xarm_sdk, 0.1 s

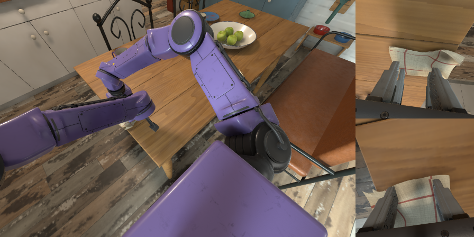R 578 -161 774, 0 0 -100, 0 -100 0, 57. L 490 -166 812, 54 -5 -84, 10 99 0, 49. Camera 99 -49 1335, 39 -38 -84, -69 -72 0
right.set_servo_cartesian([578.2, -161.2, 774.0, -180.0, -0.1, 0.1])
right.set_gripper_position(514)
left.set_servo_cartesian([490.5, -165.7, 811.8, 179.7, 32.8, 174.0])
left.set_gripper_position(442)

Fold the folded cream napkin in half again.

right.set_servo_cartesian([578.0, -161.6, 769.8, -180.0, 0.0, 0.0])
left.set_servo_cartesian([496.9, -172.0, 790.6, 179.8, 32.9, 174.1])
